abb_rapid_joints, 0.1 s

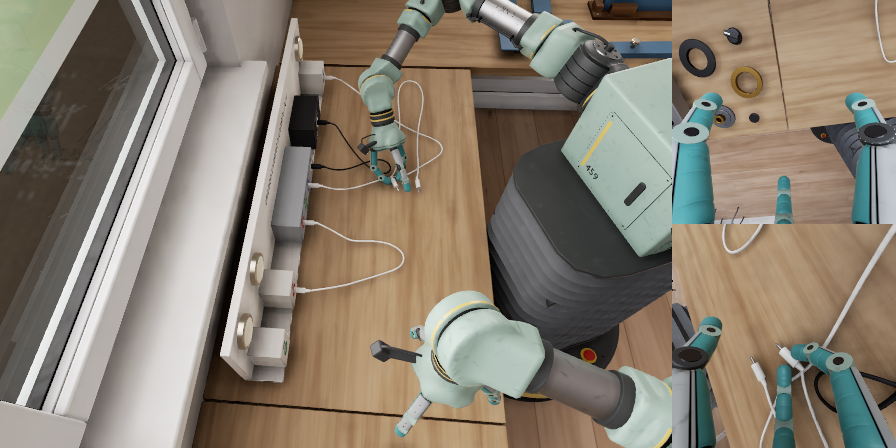R joints 108 68 -139 104 -61 55 -103, 403 -305 733, -4 59 -81, 5 -81 -59, 62, tips 0 -83 146, 15 9 147, -15 9 146. L joints 116 34 -103 75 -111 120 -91, 561 242 991, 0 0 -100, 0 -100 0, 142, tips 0 82 147, 71 -41 147, -71 -41 147. Torso joints 222. Base. Camera 716 337 1690, -11 -50 -86, -96 29 -4
T_ROB_R: MoveAbsJ [108.4,67.8,-138.8,104.0,-61.2,54.9,-102.7], vmax, fine, tool0;
T_ROB_R: g_MoveTo 62.2;
T_ROB_R: Set_thumb [0.0,-82.5,146.3];
T_ROB_R: Set_index [15.1,8.8,146.7];
T_ROB_R: Set_middle [-14.9,8.8,146.4];
T_ROB_L: MoveAbsJ [116.3,34.2,-103.1,75.4,-110.9,120.5,-91.0], vmax, fine, tool0;
T_ROB_L: g_MoveTo 142.1;
T_ROB_L: Set_thumb [0.0,82.0,146.6];
T_ROB_L: Set_index [71.1,-41.0,146.5];
T_ROB_L: Set_middle [-71.1,-41.1,146.5];
Set_torso [222.4];
Set_base [0.0,0.0,0.0];

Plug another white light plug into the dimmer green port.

T_ROB_R: MoveAbsJ [105.9,68.1,-136.9,103.6,-61.8,54.1,-102.1], vmax, fine, tool0;
T_ROB_R: g_MoveTo 61.8;
T_ROB_R: Set_index [15.1,8.6,146.2];
T_ROB_R: Set_middle [-15.4,9.5,146.3];
T_ROB_L: MoveAbsJ [116.0,34.3,-102.9,75.8,-111.0,120.1,-90.7], vmax, fine, tool0;
Set_torso [225.3];
Set_base [0.1,0.0,0.0];
